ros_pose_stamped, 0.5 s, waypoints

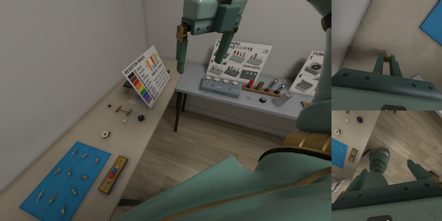R 341 -230 462, 0 0 -100, 0 -100 0, 110. L 297 623 38, 11 -4 -99, -39 -92 0, 17. Base. Camera 124 -32 604, 58 -26 -77, -41 -91 0
right_pose: {position: {x: 0.3411, y: -0.2300, z: 0.4625}, orientation: {x: 1.000, y: 0.000, z: -0.002, w: 0.000}}
right_gripper: {position: 0.1100}
left_pose: {position: {x: 0.2969, y: 0.6232, z: 0.0383}, orientation: {x: 0.978, y: -0.198, z: 0.058, w: 0.010}}
left_gripper: {position: 0.0170}
base: {forward: 0.0000, left: 0.0000, turn_left: 0.000}

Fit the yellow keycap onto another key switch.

right_pose: {position: {x: 0.3412, y: -0.2299, z: 0.4624}, orientation: {x: 1.000, y: 0.001, z: -0.002, w: 0.000}}
left_pose: {position: {x: 0.2977, y: 0.6177, z: 0.0620}, orientation: {x: 0.978, y: -0.200, z: 0.057, w: 0.011}}
left_gripper: {position: 0.0139}
